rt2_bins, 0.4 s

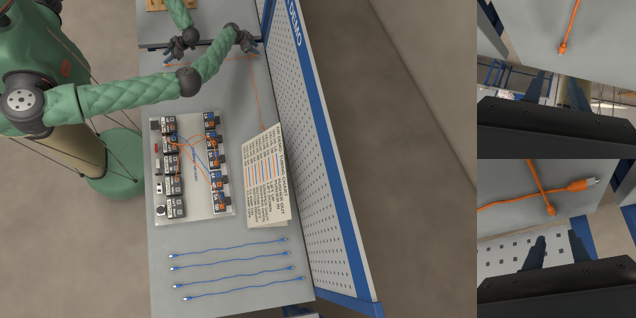R 985 285 915, 71 -1 -70, 0 100 -1, 40. L 486 272 923, -71 0 -71, 2 -100 -2, 40. Base. Camera 645 -789 2295, 10 31 -95, 99 -14 6

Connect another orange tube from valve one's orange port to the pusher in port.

0 128 128 124 128 128 131 206 128 128 123 128 128 128 206 128 128 128
